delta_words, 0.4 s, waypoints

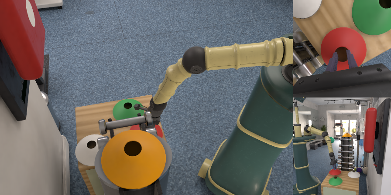R -7 1121 744, -26 97 3, 14 0 99, 28. Camera 1840, 0 76 65, 100 0 0

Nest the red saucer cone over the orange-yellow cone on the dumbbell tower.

R left 1 up 45 tipaway 0 open 6
